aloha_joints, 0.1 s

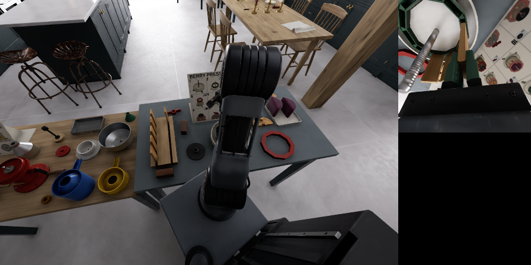R joints 41 19 112 0 49 35, 372 -268 974, 0 0 -100, 97 26 0, 9. Torso joints 505. Base. Camera 0 127 1522, 48 -31 -82, -55 -84 0
[0.708, 0.323, 1.959, -0.004, 0.862, 0.604, 0.10, 0.505, 0.000, 0.000, 0.000]

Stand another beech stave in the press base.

[0.708, 0.339, 1.968, -0.004, 0.836, 0.604, 0.00, 0.505, 0.000, 0.000, 0.000]
